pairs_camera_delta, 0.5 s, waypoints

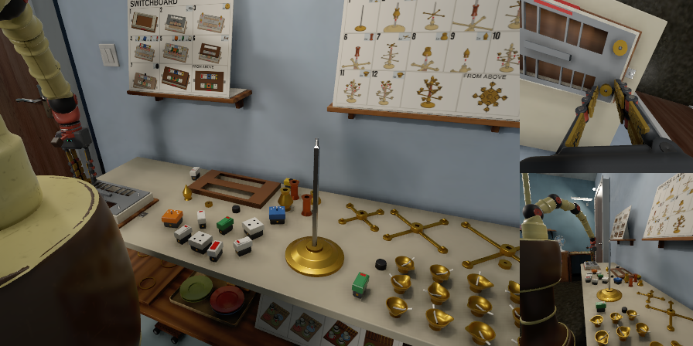R -621 15 1231, 5 89 44, -99 -1 13, 34. Base. Camera 593, -5 -89 -45

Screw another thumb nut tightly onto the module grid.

position x=+0 y=+0 z=+1 rotation rx=-3.8 ry=-62.6 rz=-31.2 | base forward=+1 left=+1 turn_left=+0.0
